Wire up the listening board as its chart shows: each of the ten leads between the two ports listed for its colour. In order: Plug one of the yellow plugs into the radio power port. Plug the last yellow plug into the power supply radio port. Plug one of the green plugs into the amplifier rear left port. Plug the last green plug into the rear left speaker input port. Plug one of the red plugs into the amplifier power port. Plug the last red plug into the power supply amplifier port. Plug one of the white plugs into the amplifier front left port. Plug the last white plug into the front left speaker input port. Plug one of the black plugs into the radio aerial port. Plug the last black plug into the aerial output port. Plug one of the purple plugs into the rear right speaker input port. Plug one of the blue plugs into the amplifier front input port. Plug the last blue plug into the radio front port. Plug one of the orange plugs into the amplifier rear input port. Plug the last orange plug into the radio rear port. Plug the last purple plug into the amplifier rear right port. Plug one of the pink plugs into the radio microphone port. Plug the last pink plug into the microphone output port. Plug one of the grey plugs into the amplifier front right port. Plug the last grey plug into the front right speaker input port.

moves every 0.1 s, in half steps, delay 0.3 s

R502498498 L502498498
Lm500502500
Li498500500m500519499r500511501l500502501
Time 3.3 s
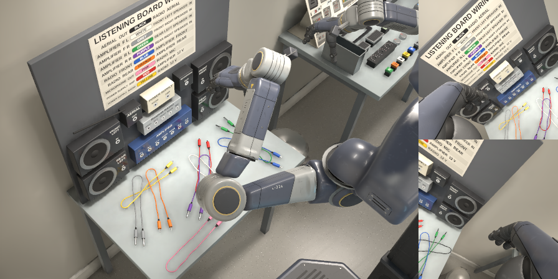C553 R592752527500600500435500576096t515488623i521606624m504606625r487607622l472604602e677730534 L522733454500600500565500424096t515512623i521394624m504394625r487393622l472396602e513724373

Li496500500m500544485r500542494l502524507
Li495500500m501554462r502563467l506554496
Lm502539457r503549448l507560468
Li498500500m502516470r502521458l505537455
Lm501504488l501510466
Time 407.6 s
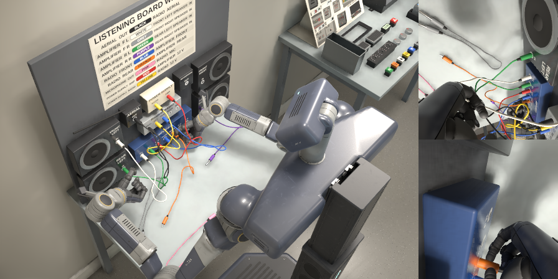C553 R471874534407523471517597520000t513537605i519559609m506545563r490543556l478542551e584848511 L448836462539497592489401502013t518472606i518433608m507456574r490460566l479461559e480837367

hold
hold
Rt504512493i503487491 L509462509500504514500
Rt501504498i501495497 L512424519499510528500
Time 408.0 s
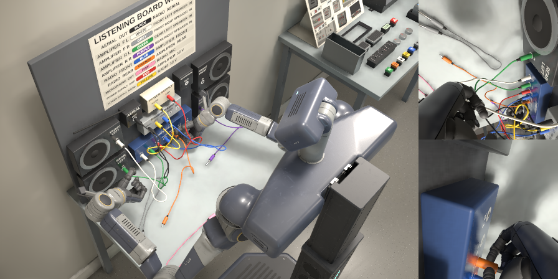C553 R471874533407522471516597520000t516537606i518559608m506545563r490543556l478542551e585848511 L447836462539497592489401502013t518472606i518433608m507456574r490460566l479461559e480837367

Rt500499500i500501500 L515408522498512534500
R508498499t500498500i500502500 L515406522498512534500e449438508
R518496502t500496501i500503500 L513404523500512536500e449432510
R533492504t499495501i499504500 L513406523500512536500e452430516
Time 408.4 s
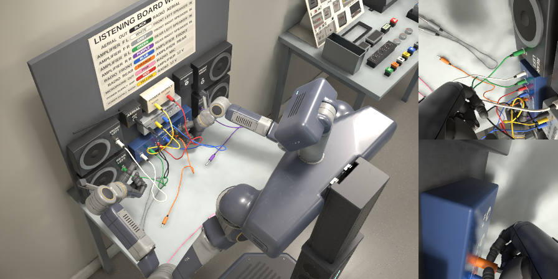C553 R471874533407522471516597520000t516537606i518559609m506545563r490543556l478542551e585848511 L448828464542502591500400502013t518472606i518433608m507456574r490460566l479461559e476834367

R549486508502498502500t500494500i499506499m500499505r500498504l500498504 L515410522498510534500e456430519
R564478510506494501500t501495500m500499506r500499504l500499503 L515418520500510530500e462432523
R575466505514484502500m500500506r500498507l501498506 L510448513500506518500
R578454495521476506500m500500506l501500503
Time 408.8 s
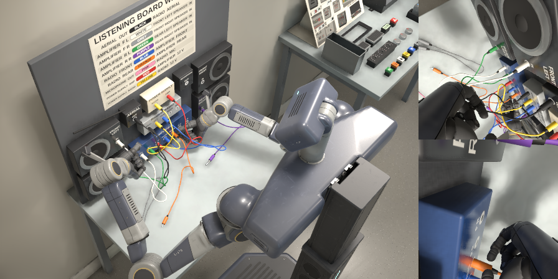C553 R477873534407522471516597520007t516532607i518563609m506545563r490543556l478542551e590851509 L451806469548518586530405503013t518472606i518433608m507456574r490460566l479461559e463815371

R573442483525472507500m500500505r500500503l500500503
R563436472525470507500m500500504r500500502l500500502
R554432463525470505500m500500502r500500502
R545432454525470505500
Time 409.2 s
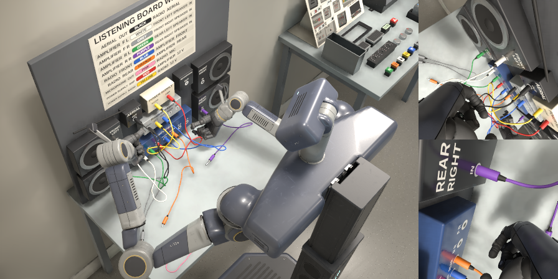C553 R491866535410523464511594531012t517528606i517567608m506544570r490540563l479540556e597853506 L453798471549524584541409502013t518472606i518433608m507456574r490460566l479461559e460810372

R533436440527470507500r500500501l501500501e514498498
R519444427527470507500r500500501e510498499
R506456417525470507500l500499501e502500498
R495468412525472507500
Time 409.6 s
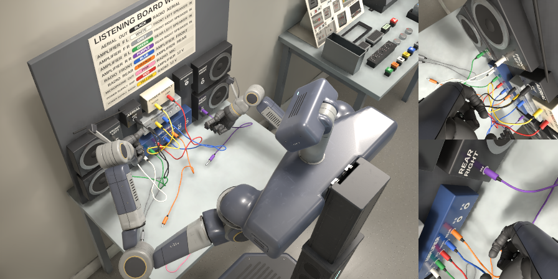C553 R503852527418527450499587549013t517528606i517567608m506544574r490541565l478540558e602855503 L453798471549523584540408502013t518472606i518433608m507456574r490460566l479461559e460810372

R487478411525472507500
R481484410525472505500
R475490408525472505500 L502498500
R471494411525472507500e478492515
